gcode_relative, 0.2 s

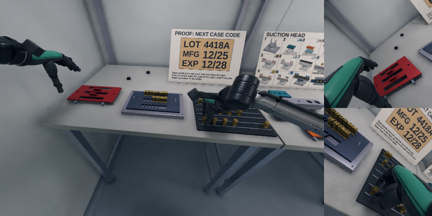R 499 -198 27, 0 0 -100, 99 -15 0, 16, tips 15 25 125, 15 69 126, 6 44 74, -10 40 66, -21 40 59. L 612 332 151, 24 -4 -97, -96 15 -24, 96, tips 15 12 123, 21 -106 124, 4 -106 125, -13 -107 122, -28 -104 102. Base. Camera 180 -4 374, 74 -4 -67, -5 -100 1

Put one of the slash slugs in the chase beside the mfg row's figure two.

T1 G91 G1 X0.1 Y-0.1 Z-0.5 A0.0 B0.0 C0.0 S6.6
T1 M100 (thumb) 0.3 6.4 0.1
T1 M100 (index) 1.1 -7.5 0.1
